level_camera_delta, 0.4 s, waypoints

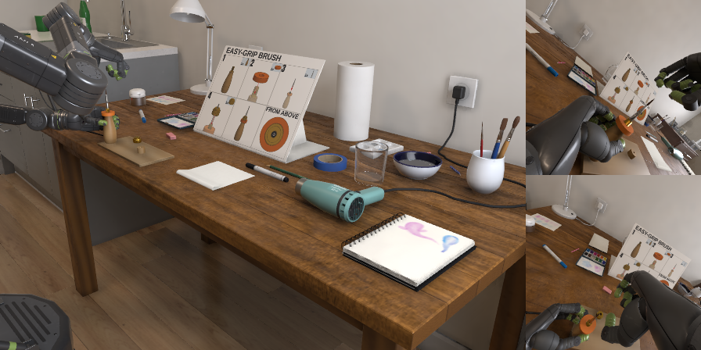R -436 289 1426, 1 99 15, 83 -9 55, 18, tips 17 24 106, 17 69 107, 7 44 73, -10 39 63, -22 39 58. L -455 403 1429, 80 9 -59, -59 5 -80, 21, tips 16 -26 125, 20 -60 126, 5 -62 125, -12 -65 120, -28 -61 109. Base. Camera 476, 0 37 93, 100 0 0

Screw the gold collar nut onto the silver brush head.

R542503501491451497499t500501500i500500500m500500501r500501503l501500502 L500500500500500500485t501472491i500515495m500511496r500502499l500500500 B500500500
